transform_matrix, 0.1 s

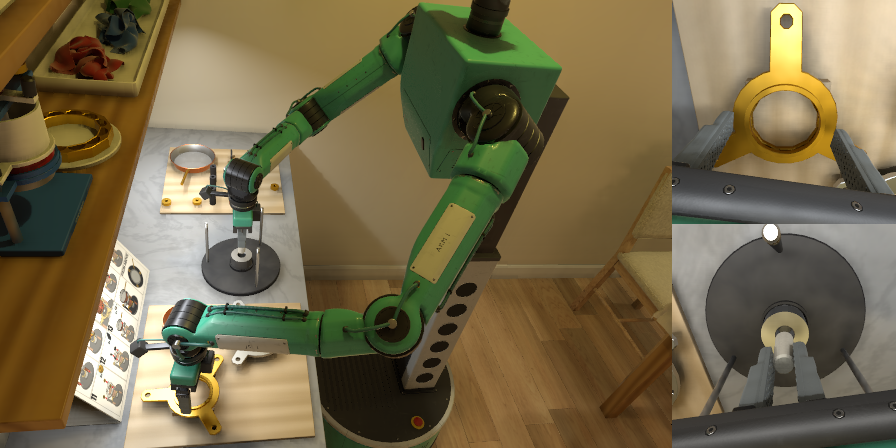R 536 4 108, 0 0 -100, 0 -100 0, 18. L 640 398 60, 0 0 -100, -18 -98 0, 92. Base. Camera 562 965 1015, -21 -73 -65, -98 15 14
right matrix: 1.000 0.001 0.001 0.536 0.001 -1.000 0.002 0.004 0.001 -0.002 -1.000 0.108; gripper: 0.018
left matrix: 0.984 -0.177 0.002 0.640 -0.177 -0.984 -0.002 0.398 0.003 0.002 -1.000 0.060; gripper: 0.092
base: 0.000 0.000 0.000

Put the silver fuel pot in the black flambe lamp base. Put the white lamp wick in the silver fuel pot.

right matrix: 1.000 0.001 0.004 0.534 0.001 -1.000 -0.007 0.003 0.004 0.007 -1.000 0.103; gripper: 0.015
left matrix: 0.984 -0.177 0.003 0.640 -0.177 -0.984 -0.001 0.398 0.003 0.001 -1.000 0.061
